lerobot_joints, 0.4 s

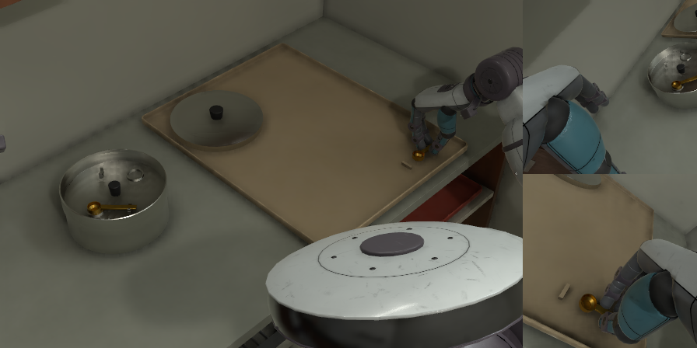R joints 2 45 74 116 68 -91 -5, 364 -756 25, 0 0 -100, 96 -28 0, 6, tips 22 46 153, 30 72 154, 6 72 155. L joints 117 24 -46 92 71 -95 13, 806 6 264, 0 1 -100, -71 70 0, 119, tips 21 14 152, 30 -130 154, 6 -130 154. Torso joints 282. Base. Camera 23 497 1047, 38 -64 -66, -86 -51 0
{"right_j1.pos": 1.6, "right_j2.pos": 45.4, "right_j3.pos": 74.0, "right_j4.pos": 115.6, "right_j5.pos": 67.6, "right_j6.pos": -91.4, "right_j7.pos": -5.1, "right_grip.pos": 5, "right_thumb_x.pos": 21.7, "right_thumb_y.pos": 45.7, "right_thumb_z.pos": 152.8, "right_index_x.pos": 30.1, "right_index_y.pos": 71.6, "right_index_z.pos": 154.5, "right_middle_x.pos": 5.6, "right_middle_y.pos": 72.1, "right_middle_z.pos": 154.7, "left_j1.pos": 117.3, "left_j2.pos": 24.1, "left_j3.pos": -46.0, "left_j4.pos": 91.9, "left_j5.pos": 71.1, "left_j6.pos": -94.6, "left_j7.pos": 12.5, "left_grip.pos": 100, "left_thumb_x.pos": 21.4, "left_thumb_y.pos": 13.5, "left_thumb_z.pos": 151.9, "left_index_x.pos": 29.9, "left_index_y.pos": -129.6, "left_index_z.pos": 153.6, "left_middle_x.pos": 5.8, "left_middle_y.pos": -130.1, "left_middle_z.pos": 154.5, "t1.pos": 282.0, "forward.pos": 0.0, "left.pos": 0.0, "turn_left.pos": 0.0}

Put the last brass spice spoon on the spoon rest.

{"right_j1.pos": 1.6, "right_j2.pos": 45.9, "right_j3.pos": 74.6, "right_j4.pos": 115.6, "right_j5.pos": 68.0, "right_j6.pos": -92.0, "right_j7.pos": -4.8, "right_grip.pos": 0, "right_thumb_x.pos": 22.7, "right_thumb_y.pos": 53.9, "right_thumb_z.pos": 150.4, "right_index_x.pos": 29.9, "right_index_y.pos": 67.0, "right_index_z.pos": 153.0, "right_middle_x.pos": 5.7, "right_middle_y.pos": 69.6, "right_middle_z.pos": 153.8, "left_j1.pos": 117.3, "left_j2.pos": 24.1, "left_j3.pos": -46.0, "left_j4.pos": 91.9, "left_j5.pos": 71.1, "left_j6.pos": -94.6, "left_j7.pos": 12.5, "left_grip.pos": 100, "left_thumb_x.pos": 21.4, "left_thumb_y.pos": 13.5, "left_thumb_z.pos": 151.9, "left_index_x.pos": 29.9, "left_index_y.pos": -129.6, "left_index_z.pos": 153.6, "left_middle_x.pos": 5.8, "left_middle_y.pos": -130.1, "left_middle_z.pos": 154.5, "t1.pos": 282.0, "forward.pos": 0.0, "left.pos": -0.2, "turn_left.pos": 0.0}
